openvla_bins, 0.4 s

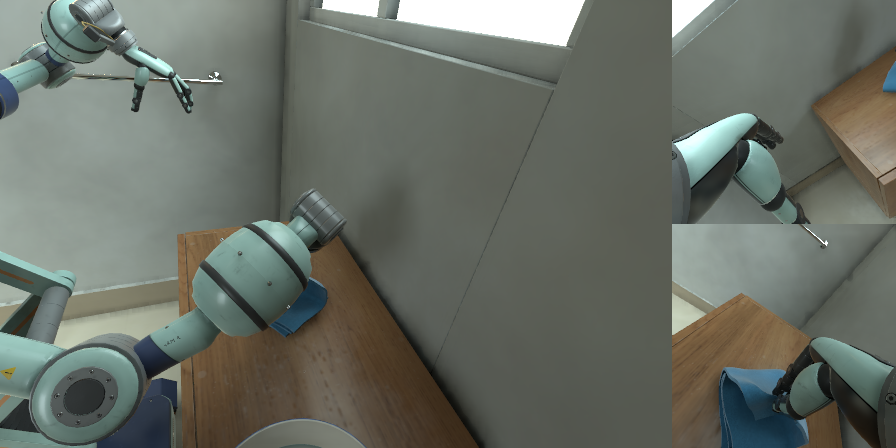R -93 98 667, -12 84 53, -29 -54 79, 0, tips 15 36 125, 22 50 126, 3 50 127, -12 47 121. L -429 -288 842, -12 84 53, -92 11 -37, 96, tips 15 12 123, 21 -106 124, 4 -106 125, -13 -107 122. Camera 548, 11 -84 -53

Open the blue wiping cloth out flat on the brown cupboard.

128 121 126 126 141 137 0 128 128 128 128 128 128 128 128 128 128 128 128 128 128 128 128 128 128 255 128 128 128 128 128 128 128 128 128 128 128 128
